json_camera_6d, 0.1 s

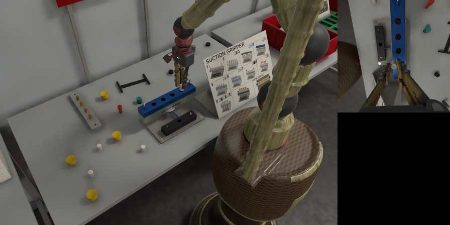R 60 -131 1270, 1 69 72, -59 -58 56, 18. Base. Camera 1018, -1 -69 -72
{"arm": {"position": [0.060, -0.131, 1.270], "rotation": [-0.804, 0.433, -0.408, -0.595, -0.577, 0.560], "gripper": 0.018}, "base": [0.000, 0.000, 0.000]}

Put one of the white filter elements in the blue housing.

{"arm": {"position": [0.059, -0.140, 1.291], "rotation": [-0.804, 0.438, -0.403, -0.595, -0.581, 0.555], "gripper": 0.014}, "base": [0.000, 0.000, 0.000]}
